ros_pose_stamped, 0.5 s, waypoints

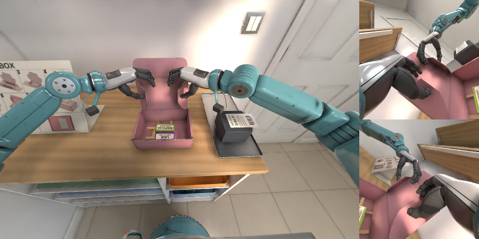R 557 -11 194, 41 49 -77, 34 70 63, 48, tips 18 15 125, 21 78 125, 4 78 126. L 557 105 194, 39 -50 -77, -32 71 -63, 48, tips 17 -15 124, 21 -78 125, 4 -79 126. Base. Camera 167 -3 452, 67 -3 -74, -4 -100 0
right_pose: {position: {x: 0.5566, y: -0.0106, z: 0.1937}, orientation: {x: 0.236, y: 0.911, z: 0.306, w: 0.146}}
right_gripper: {position: 0.0478}
right_thumb: {thumb_x: 0.0176, thumb_y: 0.0150, thumb_z: 0.1246}
right_index: {index_x: 0.0207, index_y: 0.0778, index_z: 0.1249}
right_middle: {middle_x: 0.0038, middle_y: 0.0779, middle_z: 0.1257}
left_pose: {position: {x: 0.5572, y: 0.1047, z: 0.1942}, orientation: {x: -0.220, y: 0.915, z: -0.309, w: 0.139}}
left_gripper: {position: 0.0482}
left_thumb: {thumb_x: 0.0172, thumb_y: -0.0149, thumb_z: 0.1241}
left_index: {index_x: 0.0213, index_y: -0.0776, index_z: 0.1251}
left_middle: {middle_x: 0.0038, middle_y: -0.0786, middle_z: 0.1259}
base: {forward: 0.0000, left: 0.0000, turn_left: 0.000}

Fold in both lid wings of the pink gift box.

right_pose: {position: {x: 0.5517, y: -0.0545, z: 0.2368}, orientation: {x: 0.245, y: 0.908, z: 0.304, w: 0.152}}
right_gripper: {position: 0.0447}
right_thumb: {thumb_x: 0.0170, thumb_y: 0.0187, thumb_z: 0.1242}
right_middle: {middle_x: 0.0037, middle_y: 0.0779, middle_z: 0.1258}
left_pose: {position: {x: 0.5544, y: 0.1488, z: 0.2375}, orientation: {x: -0.226, y: 0.913, z: -0.307, w: 0.146}}
left_gripper: {position: 0.0439}
left_thumb: {thumb_x: 0.0174, thumb_y: -0.0179, thumb_z: 0.1251}
left_index: {index_x: 0.0213, index_y: -0.0772, index_z: 0.1250}
left_middle: {middle_x: 0.0043, middle_y: -0.0778, middle_z: 0.1253}
